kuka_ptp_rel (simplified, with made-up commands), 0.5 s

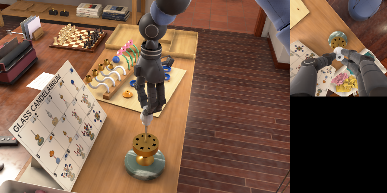R joints -18 130 22 124 -63 29 53, 599 -427 273, 5 4 -100, -5 100 4, 12, tips 0 -18 177, 15 16 178, -15 17 178. Torso joints 580. Base. Camera 961 223 861, -38 -71 -59, -89 46 3

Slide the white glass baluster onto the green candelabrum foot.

PTP_REL {A1 -4.99, A2 -1.48, A3 -1.29, A4 1.64, A5 3.33, A6 -6.35, A7 1.16}
GRIP(0.0)
